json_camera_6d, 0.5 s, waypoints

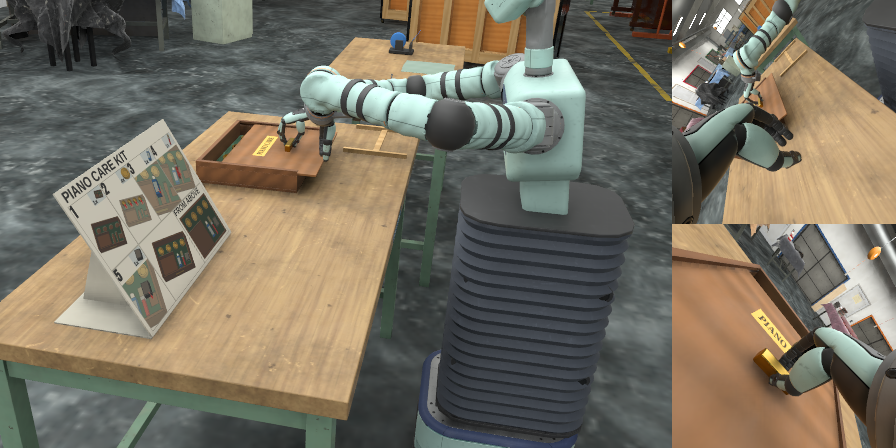R -135 -234 1899, -17 85 50, -98 -21 1, 10, tips 11 26 104, 14 49 105, 3 49 105. L -23 -158 1477, -4 89 46, 1 46 -89, 19, tips 13 -24 105, 18 -55 106, 4 -55 106. Base. Camera 725, 4 -89 -45
{"right": {"position": [-0.135, -0.234, 1.899], "rotation": [-0.117, 0.486, -0.866, -0.978, -0.210, 0.015], "gripper": 0.010, "thumb": [0.011, 0.026, 0.104], "index": [0.014, 0.049, 0.105], "middle": [0.003, 0.049, 0.105]}, "left": {"position": [-0.023, -0.158, 1.477], "rotation": [0.999, 0.032, 0.024, 0.006, 0.456, -0.890], "gripper": 0.019, "thumb": [0.013, -0.024, 0.105], "index": [0.018, -0.055, 0.106], "middle": [0.004, -0.055, 0.106]}, "base": [0.000, 0.000, 0.000]}

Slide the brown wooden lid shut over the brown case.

{"right": {"position": [-0.149, -0.235, 1.901], "rotation": [-0.117, 0.485, -0.866, -0.977, -0.213, 0.013], "gripper": 0.000, "thumb": [0.014, 0.051, 0.093], "index": [0.017, 0.031, 0.096], "middle": [0.004, 0.042, 0.101]}, "left": {"position": [-0.023, -0.158, 1.477], "rotation": [0.999, 0.033, 0.024, 0.006, 0.456, -0.890], "gripper": 0.018, "thumb": [0.013, -0.024, 0.105], "index": [0.018, -0.055, 0.105], "middle": [0.003, -0.056, 0.106]}, "base": [0.000, 0.000, 0.000]}
